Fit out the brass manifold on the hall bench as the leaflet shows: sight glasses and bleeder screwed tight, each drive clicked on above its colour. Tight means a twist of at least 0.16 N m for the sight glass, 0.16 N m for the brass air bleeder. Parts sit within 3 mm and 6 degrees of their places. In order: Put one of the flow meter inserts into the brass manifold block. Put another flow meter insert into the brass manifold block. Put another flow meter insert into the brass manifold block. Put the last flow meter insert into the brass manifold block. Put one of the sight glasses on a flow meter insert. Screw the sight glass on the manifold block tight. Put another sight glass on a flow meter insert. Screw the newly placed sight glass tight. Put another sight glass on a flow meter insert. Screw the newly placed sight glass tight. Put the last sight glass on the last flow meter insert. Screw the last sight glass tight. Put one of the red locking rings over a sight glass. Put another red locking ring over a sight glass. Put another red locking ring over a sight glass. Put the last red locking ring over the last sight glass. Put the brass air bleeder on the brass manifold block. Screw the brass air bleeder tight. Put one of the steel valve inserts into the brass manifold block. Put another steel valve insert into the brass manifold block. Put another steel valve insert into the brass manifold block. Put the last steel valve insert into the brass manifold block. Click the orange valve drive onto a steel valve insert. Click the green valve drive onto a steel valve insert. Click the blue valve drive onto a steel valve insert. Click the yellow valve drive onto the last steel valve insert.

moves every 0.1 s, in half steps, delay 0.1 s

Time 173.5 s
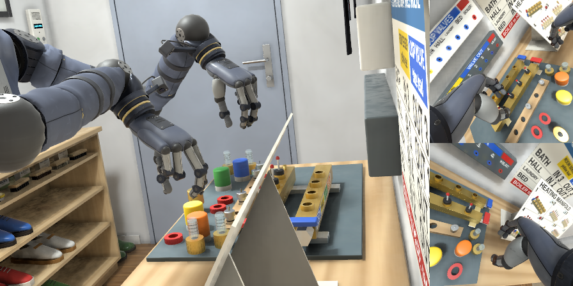C512 R478572474500600500579500439047t515515625i524577626m506577625r490541566l479539560e437526413 L504552533501600500426501567031t515477624i524430625m507430625r490460566l478460559e445546605

R506546518500524500500t500512498i499494499m500494499r500500498l500500498e524492535 L488482597500496500500
R502532506500514500500t500503500i500498500m500498500r500499500l501500500e513488518 L486484598500496503500
R500516500t500499500i500502500m501501500r500500501l500500501e506488505 L485486599500496503500
Re502496503 L485488599500496500500
Ri500502500 L486492601500496500500
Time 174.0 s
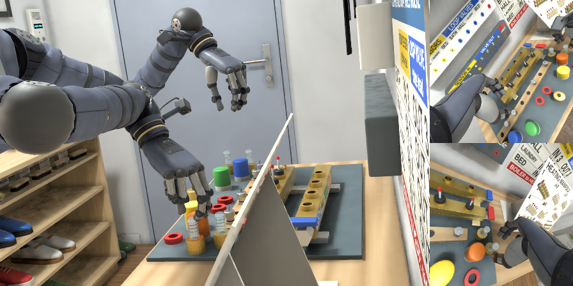C512 R479581477500600500568500427038t515520624i524574625m506574625r490540565l479539559e441524419 L501548557501600500423501564031t515477624i524430625m507430625r490460566l479461560e435543620

Rt500499500 L487494602501496502500
L486498604501496502500
L485498602
L485504596501496502500
L488510590
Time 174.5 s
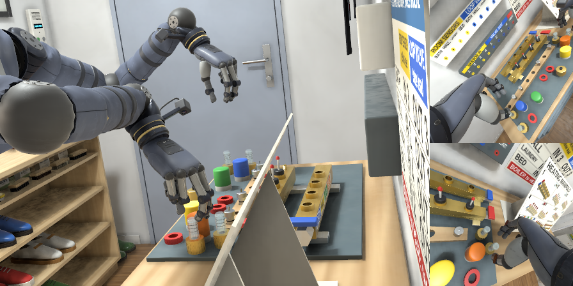C512 R479581477500600500569500427042t515518624i524576625m507576625r490541566l478539560e441524419 L497546586501600500421501562031t515477624i524430625m507430625r490460566l479461560e419537636

L491516564500498500500e462494519
L495518534500498500500e476502508
L498512511
hold
L500500500
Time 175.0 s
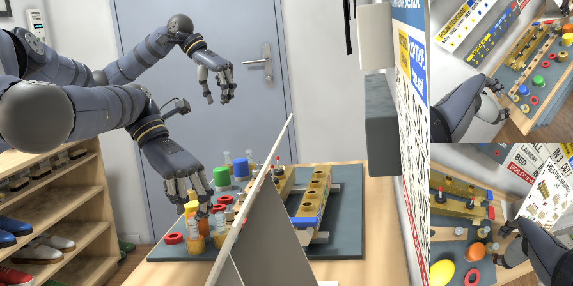C512 R479581477500600500569500427042t515518624i524576625m507576625r490541566l478539560e441524419 L495550601500600500420500560031t515477624i524430625m507430625r490460566l479461560e410535641

hold
R498502501
R500512503e504494502
R501526502e508486507
R500544500e509484508
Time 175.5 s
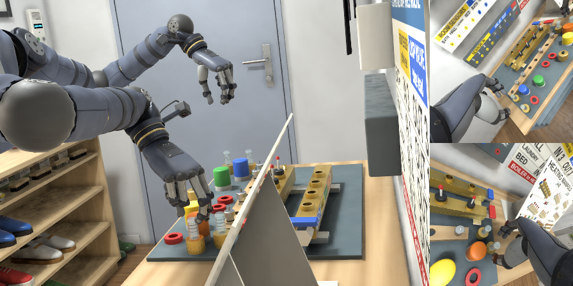C512 R479583478500600500569500427042t515518624i524576625m507576625r490541566l478539560e441523419 L495550601500600500420500560031t515477624i524430625m507430625r490460566l479461560e410535641

R500554500e507496512
R500548500
R499534498
R498518497
R498508497
